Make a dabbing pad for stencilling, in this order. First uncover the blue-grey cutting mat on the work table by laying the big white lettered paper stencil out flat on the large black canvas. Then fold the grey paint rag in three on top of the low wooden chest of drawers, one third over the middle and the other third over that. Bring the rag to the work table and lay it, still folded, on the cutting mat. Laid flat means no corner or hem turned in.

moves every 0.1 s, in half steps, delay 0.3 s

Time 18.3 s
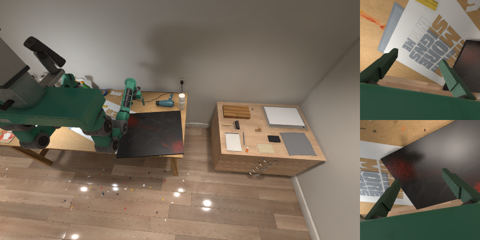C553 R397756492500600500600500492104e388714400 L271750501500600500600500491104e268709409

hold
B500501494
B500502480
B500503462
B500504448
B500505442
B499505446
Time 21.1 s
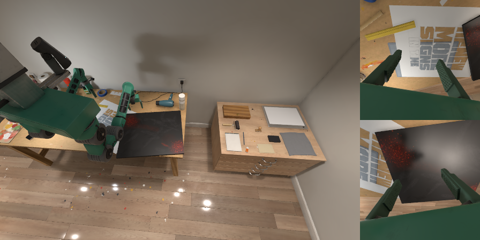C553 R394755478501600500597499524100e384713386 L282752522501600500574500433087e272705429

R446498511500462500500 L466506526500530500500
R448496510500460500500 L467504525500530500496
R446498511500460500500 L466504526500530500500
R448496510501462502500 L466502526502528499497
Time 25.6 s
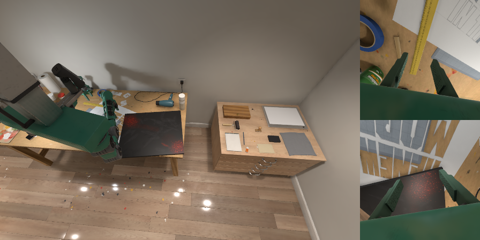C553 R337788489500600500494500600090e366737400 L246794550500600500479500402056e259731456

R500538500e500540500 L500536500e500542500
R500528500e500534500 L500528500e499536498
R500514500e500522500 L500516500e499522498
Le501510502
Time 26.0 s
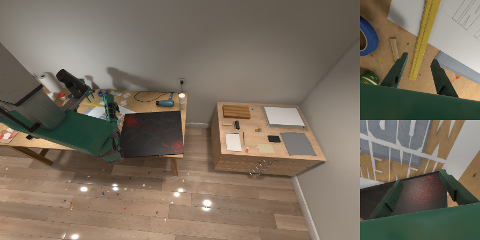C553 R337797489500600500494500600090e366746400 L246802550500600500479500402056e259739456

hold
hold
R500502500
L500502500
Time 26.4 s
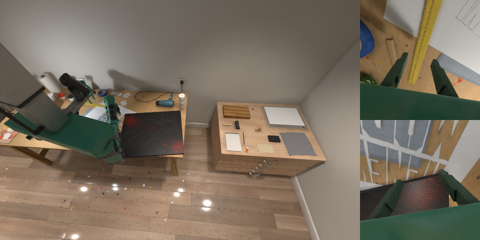C553 R337800489500600500494500600090e366751400 L246806550500600500479500402056e259744456

L500506500
L499528503
L499552503502498499500
L499560503
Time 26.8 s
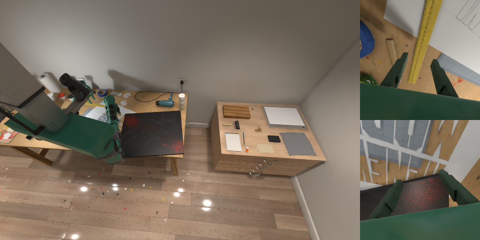C553 R337800489500600500494500600090e366751400 L246806550500600500479500402056e259745456

L499552503
L500542504
L499530503
L500518500
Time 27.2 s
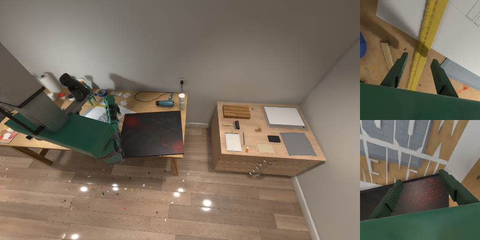C553 R337801489500600500494500600090e366751400 L246815550500600500479500402056e258747457

L500510500500500500497
hold
L499510498500502500496
hold
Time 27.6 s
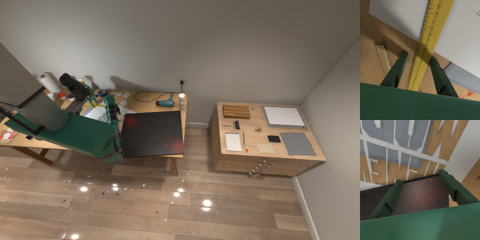C553 R337801489500600500494500600090e366751400 L246819551500600500480500402056e258749457

L500510496500500500500
hold
L501508497500500500503
hold
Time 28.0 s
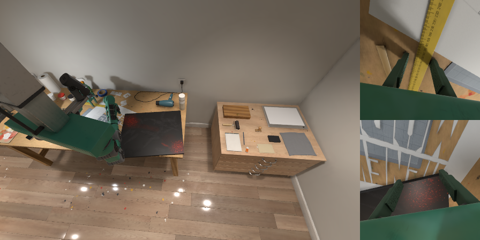C553 R337801489500600500494500600090e366751400 L246820551500600500479500402052e258749457

hold
L501508497500500500493
hold
hold
hold
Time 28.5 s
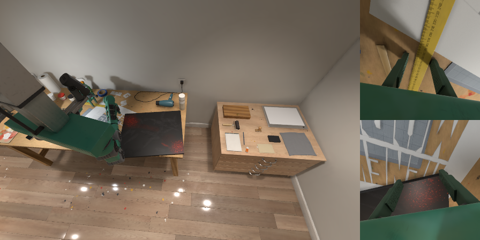C553 R337801489500600500494500600090e366751400 L246819551500600500479500402054e258749457

hold
hold
L501506497500500500491
hold
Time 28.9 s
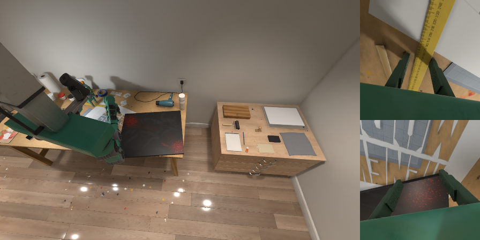C553 R337801489500600500494500600090e366751400 L246820551500600500480500402045e258749457

hold
hold
L500502500500500500490
hold
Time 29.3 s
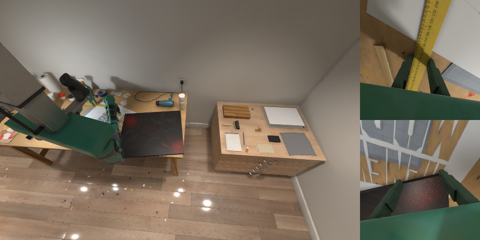C553 R337801489500600500494500600090e366751400 L246820551500600500480500402035e258749457

L500502500
hold
hold
L500502500500500500490
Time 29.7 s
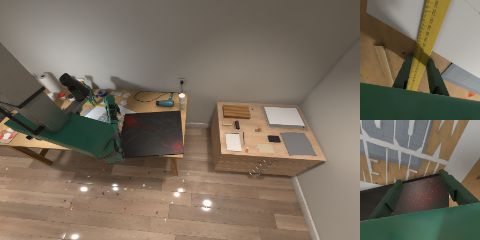C553 R337801489500600500494500600090e366751400 L246820551500600500480500402034e258749457

hold
hold
L499472498
Re500502500 L496444495500498500500e499484492
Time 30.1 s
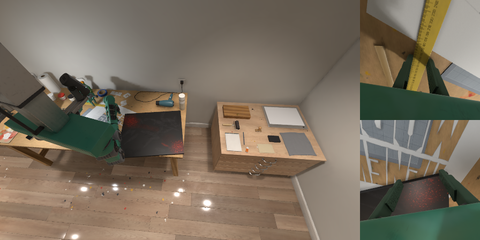C553 R337801489500600500494500600090e366751400 L246820551500600500480500402033e258749457

L475434483502488499500
L453454464500476500500
L435480448498466501500
L429492442498460501500
L427498443499458498500
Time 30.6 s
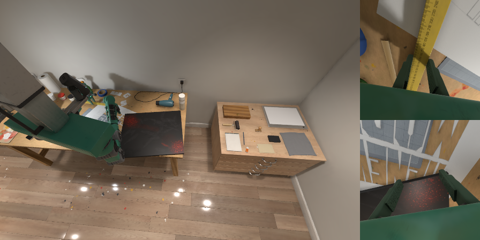C553 R337800489500600500494500600090e366751400 L244812550500600501483501402033e258748455

L428498446500460500500
L428500446498460501500
L433502446498460501500
L434500448500460500500
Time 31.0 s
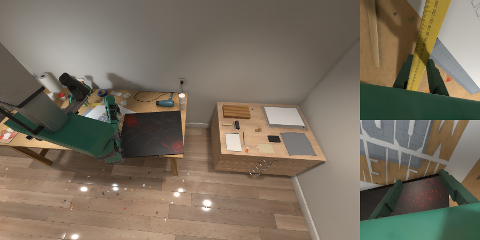C553 R337801489500600500494500600090e366751400 L231809539500600501508501400033e253753447

L434500448500460500500
L434500450500460500500
L434500450498458501500
L434500450498458501500
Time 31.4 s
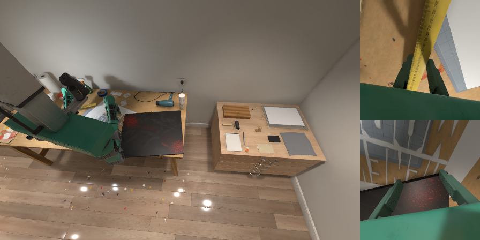C553 R337801489500600500494500600090e366751400 L217809528500600501536501407033e249757439

L434500450500460500500
L435500448500460500500
L435500448500460500500
L435500448498460501500
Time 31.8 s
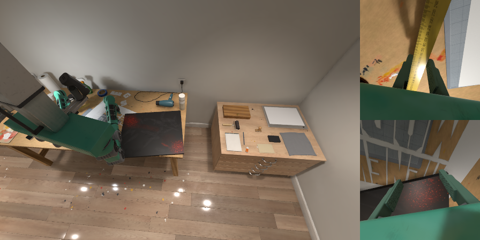C553 R337801489500600500494500600090e366751400 L203809518499600500561501421033e246760434

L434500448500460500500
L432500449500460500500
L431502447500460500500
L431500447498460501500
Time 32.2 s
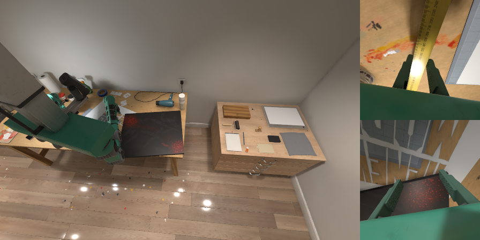C553 R337801489500600500494500600090e366751400 L190809507499600500581501441033e242762430

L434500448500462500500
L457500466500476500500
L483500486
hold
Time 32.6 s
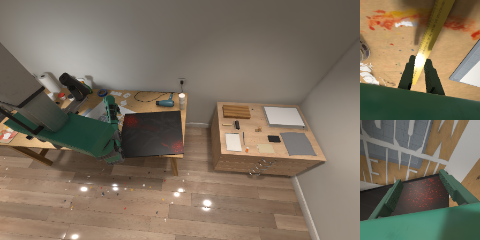C553 R337801489500600500494500600090e366751400 L176809497500600500594500466023e237762426

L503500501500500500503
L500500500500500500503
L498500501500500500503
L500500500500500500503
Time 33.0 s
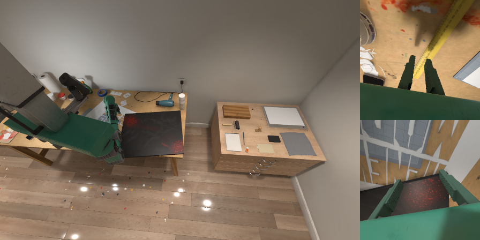C553 R337801489500600500494500600090e366751400 L171809493500600500597500476023e235762425

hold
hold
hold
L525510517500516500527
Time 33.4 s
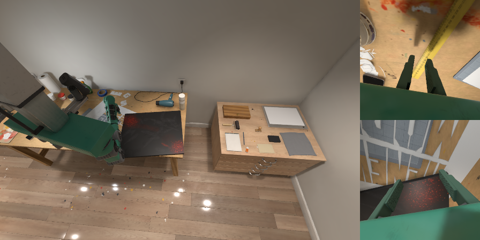C553 R337801489500600500494500600090e366751400 L171809493500600500597500476026e235762425

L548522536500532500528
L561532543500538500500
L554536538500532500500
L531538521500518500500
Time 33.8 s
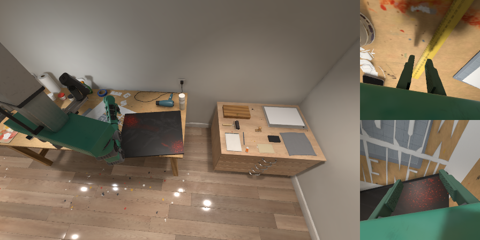C553 R337801489500600500494500600090e366751400 L172810494500600500596500473026e236763425

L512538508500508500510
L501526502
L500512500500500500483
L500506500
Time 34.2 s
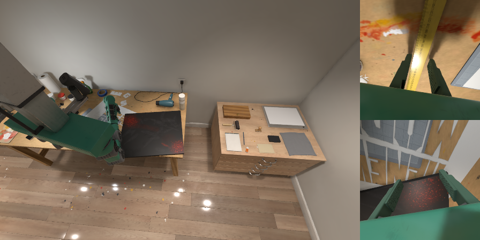C553 R337801489500600500494500600090e366751400 L182817501500600500588500453043e240765427

L500506500500500500472
L500506500
L500504500
hold
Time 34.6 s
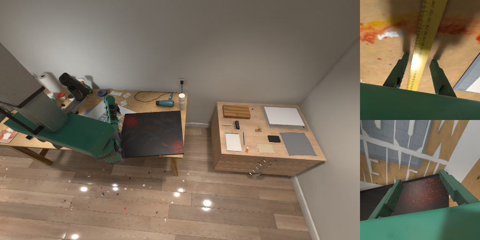C553 R337801489500600500494500600090e366751400 L182820501500600500588500452047e240766427

hold
hold
L486496489500492500500
L472490477500484500490
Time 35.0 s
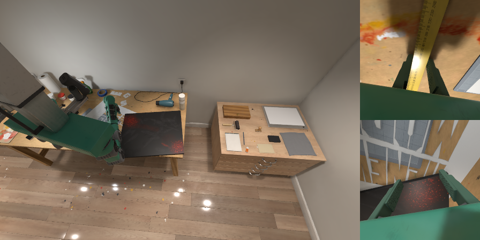C553 R337801489500600500494500600090e366751400 L182820501500600500588500452034e240766427

L457488466500476500500
L452494464500472500500
L446498462500470500500
L448500462500470500500
L448500462500470500500
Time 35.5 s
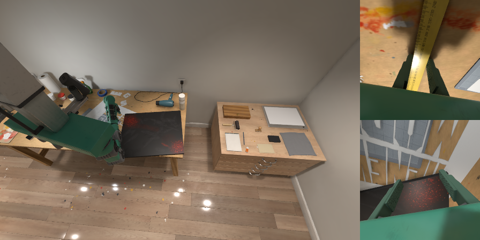C553 R337801489500600500494500600090e366751400 L178819497500600500592500461034e239766426

L451502463500470500500
L455506467498474501500
L465508476498480501510
L481504487500490500505
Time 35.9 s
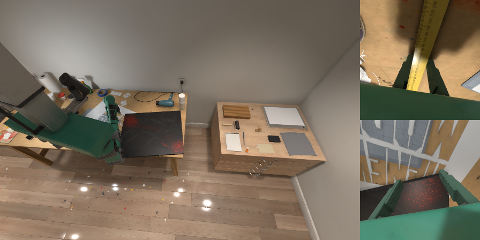C553 R337801489500600500494500600090e366751400 L167819490500600500598500481033e234766424

L493498494501496502519
L499494498
L500494500500500500500
hold
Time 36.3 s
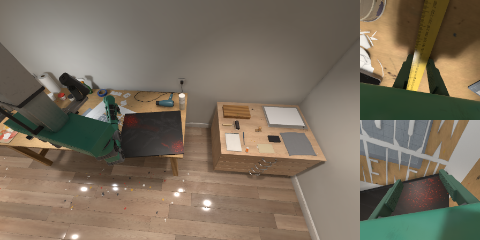C553 R337801489500600500494500600090e366751400 L160820485500600500600500495033e231765423

L500498500
hold
hold
hold
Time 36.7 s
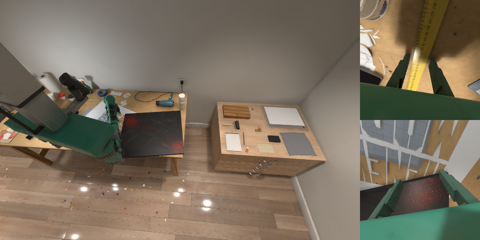C553 R337801489500600500494500600090e366751400 L160819484500600500600500496050e231765423

hold
L505460502
R500502500 L518424507500502500495
R500504500 L548428520501506502500
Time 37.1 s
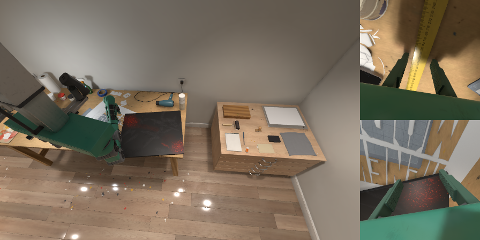C553 R337801489500600500494500600090e366751400 L160819484500600500600500495052e231765423

R503506501 L581466530500512500491
R506508499 L603496536499514498500
R506508499e502504499 L606504537499514498487e548508494
R503508501 L604504537499512498500
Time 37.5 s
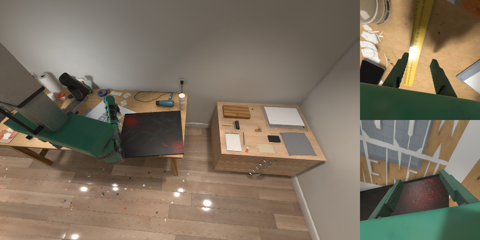C553 R336801489500600500494500600090e366751400 L166808487499600500600501493052e233763423

R501508502 L602504538500512500496
R503510501 L604506537500514500500
R504508498 L604506537499514498496
R502506499 L604504537499514498500
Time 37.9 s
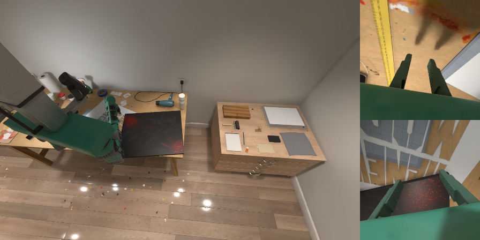C553 R338803489500600500494500600090e366752400 L187808494500600500599500484038e243766422

R500508500 L602504538499514498496
R503508501 L604504537500514500500
R504508500 L604504537500514500495
R504508500 L606504537500512500500
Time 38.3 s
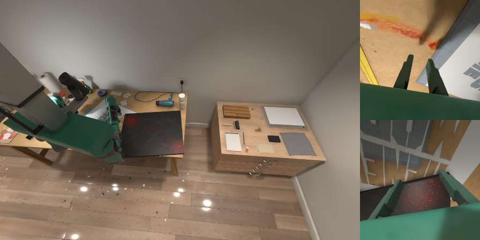C553 R338804489500600500494500600090e366753399 L208809501500600500597500474030e251768421

R502508499 L604504537499512498496
R502508499 L602504538501514497500
R503508501 L602506538501514497495
R503508501 L604504537500514500500
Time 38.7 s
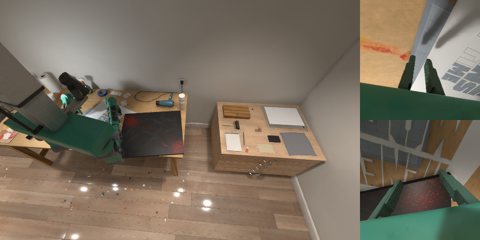C553 R339806489500600500494500600090e366753399 L229810509499600500594501465022e257770422

R503506501 L596504534500512500500
L562502523
R500502500 L523502507
hold
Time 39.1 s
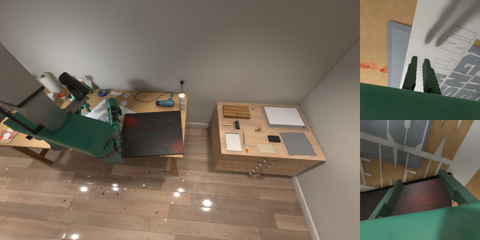C553 R339807489500600500494500600090e367754399 L250811516499600499590500456015e262770425

hold
hold
R507526501 L501526502
R512548501 L500550500
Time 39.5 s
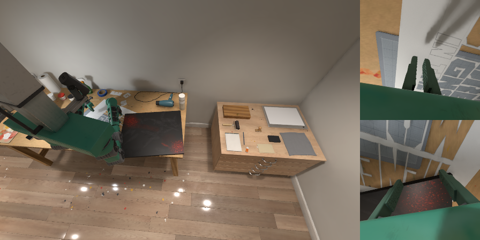C553 R339808489500600500494500600090e367754399 L255811518500600500589500455015e264770427

R519546498 L501558497
R520522500 L498544496
R514506503 L492524486502498499500
R508502503 L483512472500494500500
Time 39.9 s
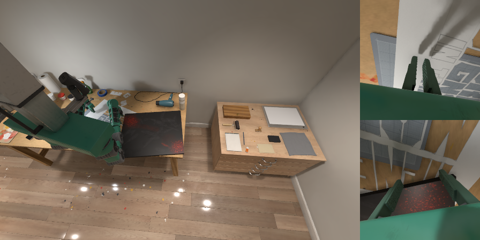C553 R341814489500600500494500600090e367756399 L255817518500600499589500455015e264772426

L476512456498490501500
L471512449498488501500
L467512449498488501500
L464512453498490501500
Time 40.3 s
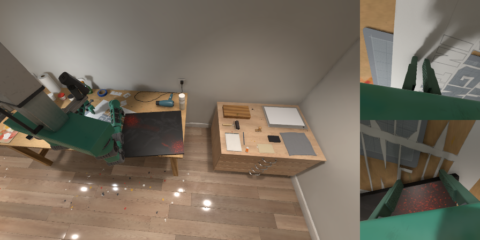C553 R343815490500600500494500600090e368757398 L253820516500600501590500457015e264774423

L461512456498490501500
L457512456498490501500
L457512456498490501500
L460512459498490501500
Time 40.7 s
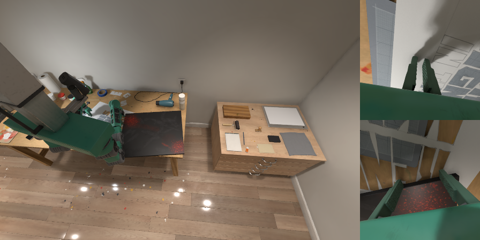C553 R343815490500600500494500600090e368757398 L247820508500600501593500464014e263776416

L475512472
L486512484
hold
hold
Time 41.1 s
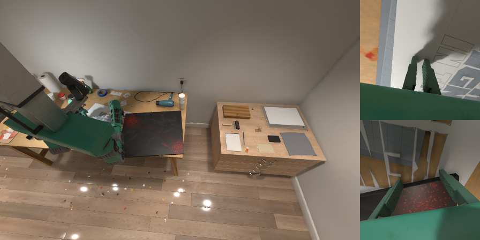C553 R343815490500600500494500600090e368757398 L240820501500600501596500470014e263777411

hold
L479512477498496501500
L459512461498492501500
L447512449498490501500
L449512448498490501500
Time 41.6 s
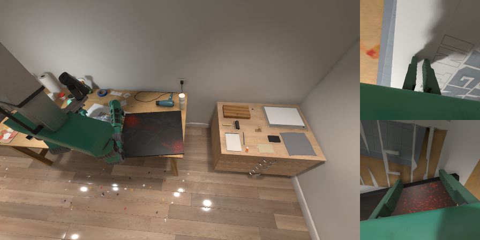C553 R343815490500600500494500600090e368757398 L239820501500600501596500471014e262777410

L448512446498488501500
L445512445498488501500
L443512444498490501500
L443512444498490501500
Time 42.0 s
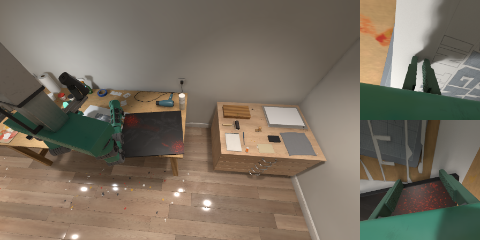C553 R343815490500600500494500600090e368757398 L231820493500600501597500477014e262778406

L443512444498490501500
L445512443498490501500
L445512445498490501500
L448512446496490502500
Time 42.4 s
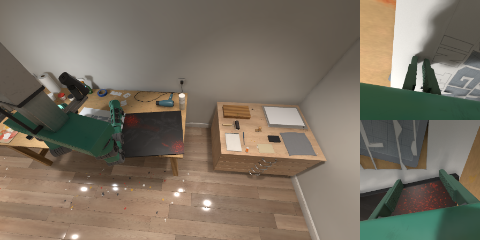C553 R343815490500600500494500600090e368757398 L220820484500600501599500484014e262779401

L449512448496490502500
L449512448497490499500
L447514449498492501500
R498498495500500500494 L450514450498492501500
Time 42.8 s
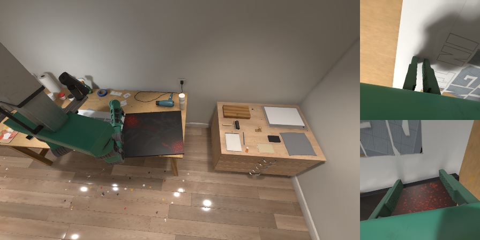C553 R343815490500600500494500600090e368757398 L210820475500600501600500491014e262779399

R481484487 L469514464
R465472474500502500481 L486514478
R458478459500504500500
R466496447498504501467
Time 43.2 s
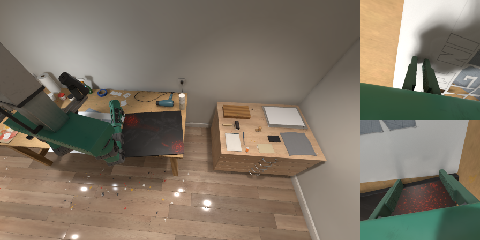C553 R343815490500600500494500600090e368758398 L200820467500600501600500497015e262779398

R470506441498506501500
R472506440500506500464
R470506441500506500500
R471508443500504500468
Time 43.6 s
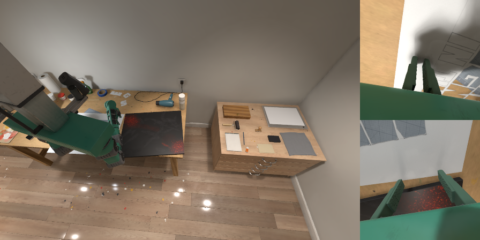C553 R336811483500600500496500600080e367758393 L198820465500600501600500498014e262779397

R471506443497504499500
R473506444497506499500
R481504462
hold
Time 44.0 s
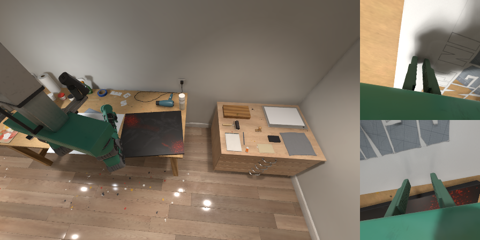C553 R330813472500600501500499600044e367762385 L198820465500600501600500498014e262779397

hold
hold
hold
hold
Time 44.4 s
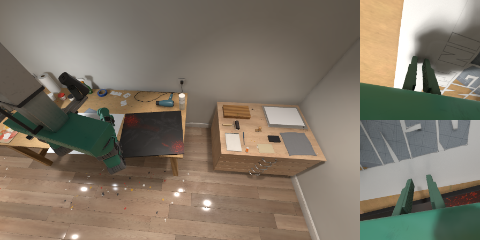C553 R326813464500600500503500600030e368763380 L198820465500600501600500498014e262779397

hold
R503500497
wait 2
R502502499
hold
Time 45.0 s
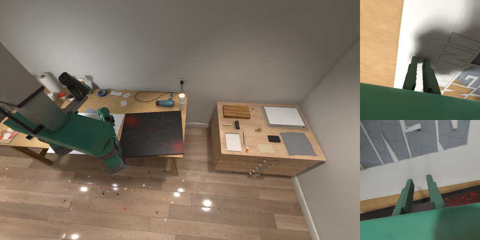C553 R326813464500600500502500600030e368763380 L198820465500600501600500498014e262779397

hold
R512510477500502500492
R520520456500502500485
R524528446500504500500 L504512494
R519528454
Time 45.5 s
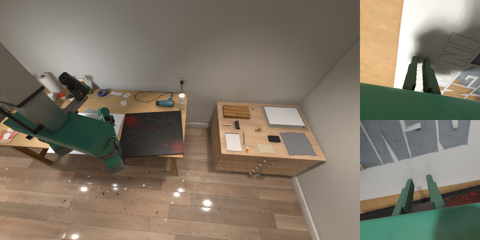C553 R326814464500600500502500600030e368763380 L198820465500600501600500498014e262779397

R511530471
R504530485 L503512492
R498520486 L499512483
R493508475 L494510472
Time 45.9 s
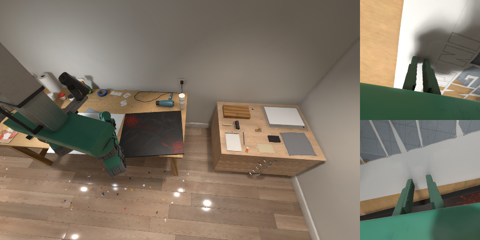C553 R330818456500600500505500600027e372767371 L198820465500600501600500498014e262779398

R489508461 L490510463
R488502457 L489502459
R492462471 L493462470
R500420489500502500503 L503420488500502500503
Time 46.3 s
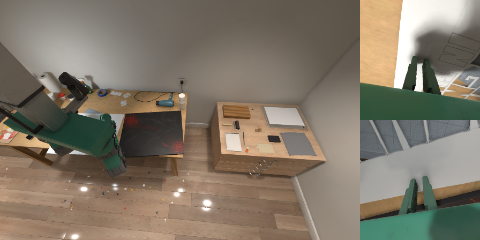C553 R330821453500600501505499600015e373768368 L197821463500600501600500498014e262779396

R517406508508504499500 L526406510505510507500
R534430513515506494505 L551430521509520511506
R550464509518506492500 L575464522515526515500
R552486510520506491507e521498464 L581488521516530517506
